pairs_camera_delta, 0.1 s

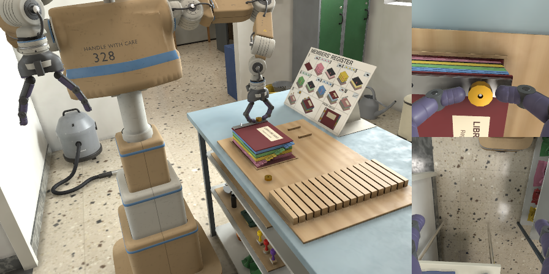R -362 -59 815, 10 88 46, 93 -24 26, 126, tips 0 -74 146, 0 74 147. L 218 -64 1383, 10 89 45, 91 -27 33, 31, tips 0 24 130, 0 -24 131. Base. Camera 679, -10 -88 -46

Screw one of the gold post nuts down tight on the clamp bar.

R: position x=+0 y=+0 z=+0 | L: position x=+0 y=-1 z=+0 rotation rx=-3.0 ry=-26.5 rz=-13.7 grip=+1 thumb thumb_x=+0 thumb_y=+0 thumb_z=+0 index index_x=+0 index_y=+0 index_z=-1 | base forward=+0 left=+0 turn_left=+0.0
